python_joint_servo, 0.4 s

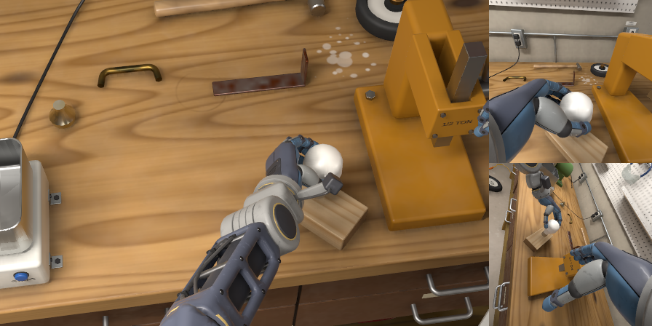R joints -1 -44 -30 139 -6 47 -25, 381 -260 276, 0 0 -100, 100 0 0, 81, tips 13 -10 103, 18 89 104, 3 89 105, -11 90 102. L joints 35 53 72 122 -18 -1 18, 598 -170 136, -35 -69 -64, -89 46 0, 50, tips 13 -9 104, 17 -71 105, 3 -72 105, -11 -66 102. Torso joints 554. Camera 342 368 1082, 31 -43 -85, -80 -60 1
right.servo_j([-0.023, -0.767, -0.527, 2.419, -0.099, 0.825, -0.438])
right.gripper.move(0.081)
right.move_thumb(0.013, -0.010, 0.103)
right.move_index(0.018, 0.089, 0.104)
right.move_middle(0.003, 0.089, 0.105)
right.move_ring(-0.011, 0.090, 0.102)
left.servo_j([0.608, 0.933, 1.264, 2.133, -0.318, -0.024, 0.321])
left.gripper.move(0.050)
left.move_thumb(0.013, -0.009, 0.104)
left.move_index(0.017, -0.071, 0.105)
left.move_middle(0.003, -0.072, 0.105)
left.move_ring(-0.011, -0.066, 0.102)
torso.move(0.554)

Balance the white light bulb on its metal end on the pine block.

left.servo_j([0.611, 0.973, 1.266, 2.132, -0.331, -0.026, 0.309])
left.gripper.move(0.035)
left.move_thumb(0.013, -0.026, 0.102)
left.move_index(0.017, -0.061, 0.104)
left.move_middle(0.003, -0.065, 0.104)
left.move_ring(-0.010, -0.065, 0.102)
